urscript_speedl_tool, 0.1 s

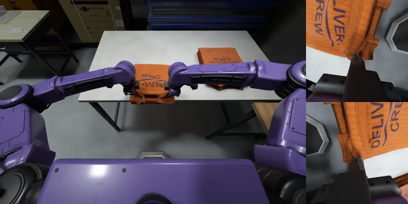R 103 533 365, 0 97 24, 0 -24 97, 4. L -113 533 373, 0 97 24, -1 24 -97, 3. Base. Head 0 60. Camera 588, 0 87 50, 100 0 0

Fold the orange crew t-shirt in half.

speedl(in_tool([0.000, -0.009, 0.032, 0.10, 0.00, 0.00]), a=5) # right
rq_move(255) # right
speedl(in_tool([0.002, 0.011, 0.036, -0.13, -0.01, -0.03]), a=5) # left
rq_move(253) # left
set_base([0.000, 0.000, 0.00])
set_head([0.00, 0.00])
